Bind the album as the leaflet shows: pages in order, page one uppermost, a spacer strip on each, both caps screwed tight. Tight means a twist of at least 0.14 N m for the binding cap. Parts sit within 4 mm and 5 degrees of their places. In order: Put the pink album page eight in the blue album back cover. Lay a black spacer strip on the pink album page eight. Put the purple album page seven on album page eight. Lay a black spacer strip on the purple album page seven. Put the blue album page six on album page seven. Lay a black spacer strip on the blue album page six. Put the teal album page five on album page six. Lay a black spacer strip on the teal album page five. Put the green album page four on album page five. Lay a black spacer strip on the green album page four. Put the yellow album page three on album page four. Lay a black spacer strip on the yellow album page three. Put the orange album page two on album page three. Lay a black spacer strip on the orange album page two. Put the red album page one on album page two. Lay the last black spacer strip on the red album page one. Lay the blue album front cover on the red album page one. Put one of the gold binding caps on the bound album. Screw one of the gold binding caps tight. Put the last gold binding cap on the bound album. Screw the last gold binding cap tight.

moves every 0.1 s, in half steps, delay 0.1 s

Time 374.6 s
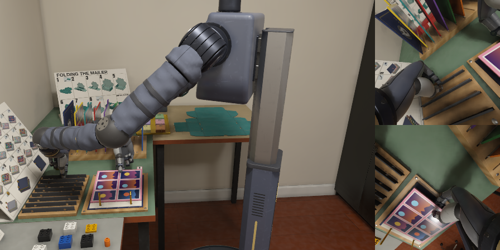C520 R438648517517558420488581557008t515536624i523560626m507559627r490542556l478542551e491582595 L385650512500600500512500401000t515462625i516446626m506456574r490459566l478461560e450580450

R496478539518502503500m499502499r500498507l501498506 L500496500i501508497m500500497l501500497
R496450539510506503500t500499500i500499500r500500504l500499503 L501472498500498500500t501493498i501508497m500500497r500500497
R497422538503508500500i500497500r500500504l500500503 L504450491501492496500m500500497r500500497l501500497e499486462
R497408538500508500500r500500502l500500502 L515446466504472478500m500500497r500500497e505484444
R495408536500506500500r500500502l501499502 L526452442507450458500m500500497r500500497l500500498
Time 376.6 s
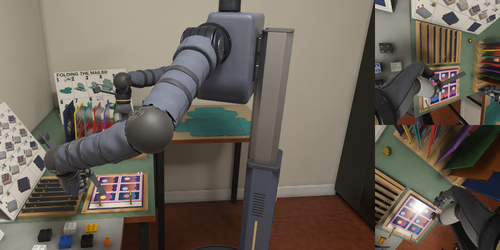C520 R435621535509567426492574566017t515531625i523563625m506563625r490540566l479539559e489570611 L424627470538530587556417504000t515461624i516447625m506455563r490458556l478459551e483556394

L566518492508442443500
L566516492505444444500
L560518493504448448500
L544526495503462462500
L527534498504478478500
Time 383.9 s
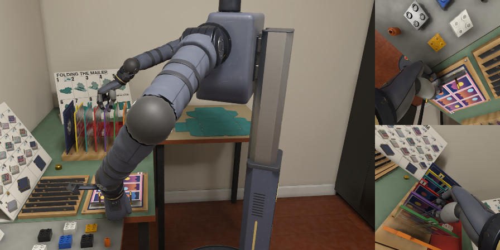C520 R411608584494600499401494488000t515539624i523554625m507554625r490540561l479540555e498542638 L443650467488539591486408537000t515464624i516444624m506456565r490458558l478459552e483551392

R500480500m499493497r500501497l500500498 L494474465499520512500
R500460497501498498500 L482454471500536523500m500499503r500502503l501502503
R500440487502500494500e487462498 L473444482501546528500m500500504r500501505l501501503
R500434470500502490500r500501498l500501499e476456489 L470444490502552531500
R500452430500504493500e457472470 L466450492502554534500m500500502r500500504l500500502
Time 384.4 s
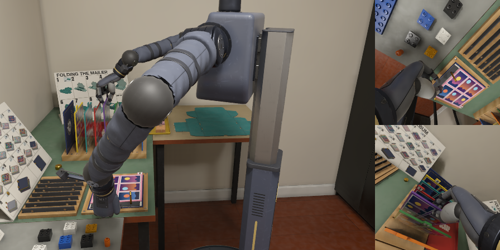C520 R411598582497600500401497488000t515539624i523554625m506554625r490541558l479540552e497537638 L440640460508539592513408538001t515464624i516441625m507456568r490460562l478460555e482541390

R503476392501506496500e442492451 L463462492501554536500t500501500m500500502
R506488372501508498500r499501499l500501499e434504435 L462474494501554536500m500500502l500500502
R506490372502508501500e434506425 L461480496501554536500m500500502r500500502
R510492373500510500500e437510418 L463484500499554534500m500500502l500500502
R513494380497516498500e440508410 L466486502499554534500m500500502
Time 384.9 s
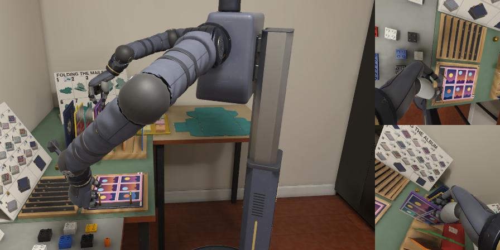C520 R412592552499600501400499495000t515539624i523554625m506554625r490542556l478542551e482534624 L431632458539546580558420518001t515465624i516441625m507456571r490460566l478460558e481540390

R515498414494532488500 L466486502501552536500m500500502
R516502452491548478500 L466486499501552536500l501500501
R518504476489554474500 L467484500499552534500m500500501
R518504486488556473500 L469484502498552536500m500501501
R518506489486556472500e488514463 L470486503500554537500
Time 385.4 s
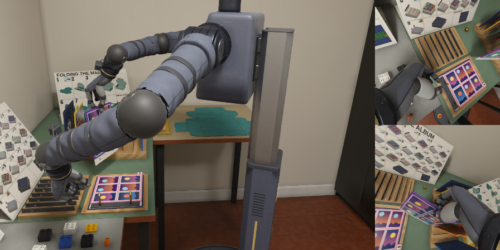C520 R417592534514599490407516532000t515539624i523554625m506554625r490542556l478542551e471537604 L422628457555563555581444482001t515465624i516441625m507456573r490460566l479461559e479548393

R518510489486554472500e490512467 L472488504500552537500
R518512486483550470500 L473492502498552536500
R518518486476546469500 L474494501498552536500
R518526486469540472500 L477494500498552539500
R520532487462536474500 L479496502498550539500
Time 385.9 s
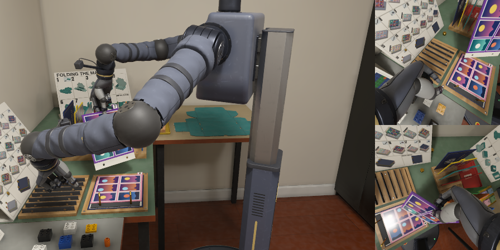C520 R423596529530588462440548564000t515539624i523554625m506554625r490542556l478542551e469544598 L414627457550582527577472442001t515465624i516441625m507457574r490460566l479460559e476555397

R521536486458532476500 L479496502497550538500
R519540484455530476500 L479494504498552536500
R520542483454528475500 L477494500500552537500
R522544484452528477500 L477496498498550539500
R523544482454528478500 L478498499497550538500
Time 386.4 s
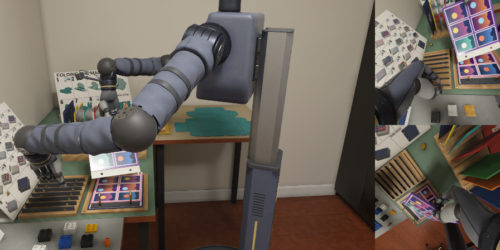C520 R428605522530556423474583550000t515538624i523554625m506554625r490542556l478542551e478561603 L407626456525597506546494411001t515465624i516441625m507457574r490460566l479460559e473559400

R524542481456526479500 L482496501498548536500
R530542477462524484500 L486496499500538527500
R533542472471520488500e550552507 L492498497498526519500e496498502
R532538474480516493500e541538506 L497500498500514510500e497494498
R524530478487512498500
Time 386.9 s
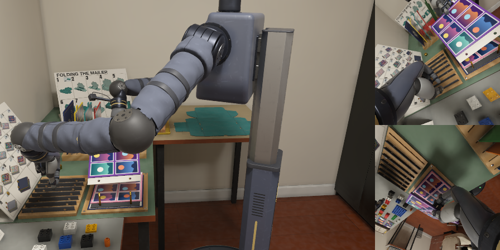C520 R435616515516522404497598521001t515538624i523553625m506554625r490542556l478542551e492578605 L402625456500600500513500401001t515465624i516441625m507457574r490460566l479460559e472561401

R514520488i499494498r500501500
R506510495
R500508500500500500500
R500506500
hold
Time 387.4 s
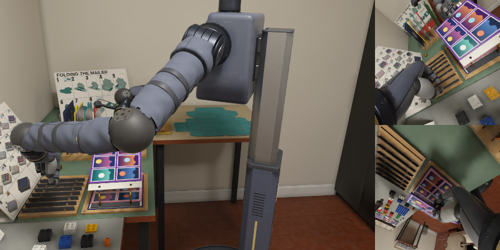C520 R437620513512518402498598517001t515538624i524554625m506554625r490543556l478542551e496583605 L402625455500600500512500401001t515465624i516441625m507457574r490460566l479460559e472560401

R503502500
hold
hold
hold
R499512504497502500500 L491510528t500502500i500499500
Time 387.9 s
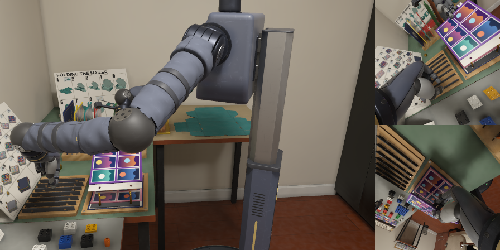C520 R438620513512518402498598518001t515538624i524554625m506554625r490543556l478542551e497583605 L402625455500600500512500401001t515465624i516441625m507457574r490460566l479460559e472560401

R501522506496502502500 L481520558
R501524506 L473528587
R498520506499502502500 L467530608i500499500
R499512502502502501500 L465534616
R500506500507500500500 L465536616
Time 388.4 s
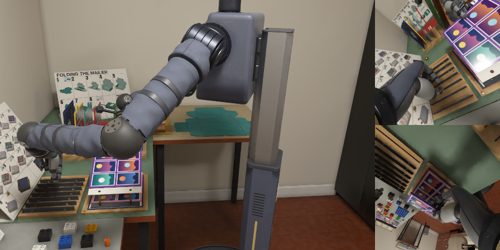C520 R438626514511516402497599516001t515538624i524554625m506554625r490543556l478542551e499585605 L395632476500600500512500401003t515467624i516440625m507457574r490460566l479460559e464570413

R500504497512500501500t501515494m500495497 L466536612
R501504498514500501500 L467534605
R500504500512500501500 L475526581
R499502502509500502500 L484514555
L492506527
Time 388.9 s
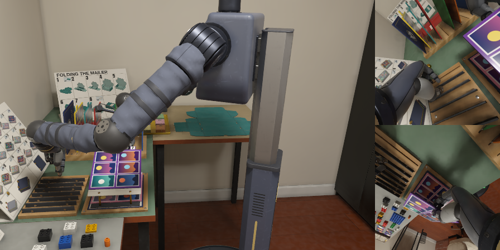C520 R437627514510526404496596526000t515539624i524554626m507554625r490543556l478542551e497583604 L387641503501600500512500401003t515467624i516440625m507457574r490460566l479460559e453578437

hold
R500500500
R500500500
R500502500 L500502500
R500508500504500501500 L500516500
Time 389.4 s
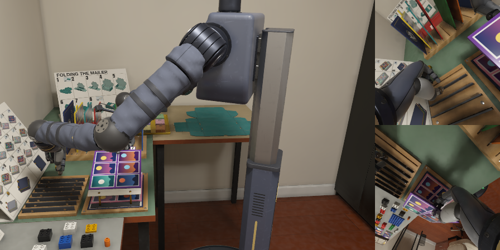C520 R437627514510528404496596527000t515539624i524554626m507554625r490543556l478542551e496583604 L386641505500600500512500401003t515467624i516440625m507457574r490460566l479460559e452579441

R500516500512500501500 L501532498
R500520500514500501500 L501534498
R501524498514500501500 L497528500
R501526498513500502500 L497522500
R502524501513500502500 L500516503
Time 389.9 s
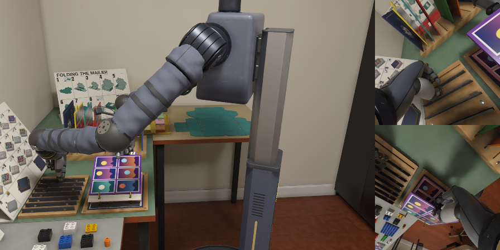C520 R437633514510538408495593537000t515539624i524554626m507555625r490543556l478542551e494583602 L386649505500600500512500401003t515467624i516440625m507457574r490460566l479460559e452580444

R502520501513500500500 L502510501
R502516501510500500500
R502510501t502513495i498492497m499493497
hold
R500500500
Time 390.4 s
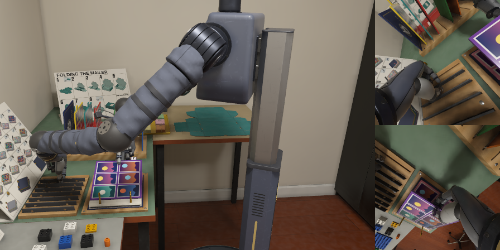C520 R438638514510545411494589545000t516539624i524554626m507555625r490543556l478542551e493583600 L386651505500600501512501401003t515467624i516440625m507457574r490460566l479460559e452581445

hold
R500502500503500500500t501510497i499494498m499495498 Lt500497500i500504500
R499514502507496500500t500503499i500498499m500498499 Lt500496500
R498526503512490501500t500499500i500501500m500501500 Li500505500
R498532506513488502500t500498500i499502500m500502500 Lt501497500i501505500
R497532510516488502500t500497500i500503500m500503500 Lt501497501i501506500
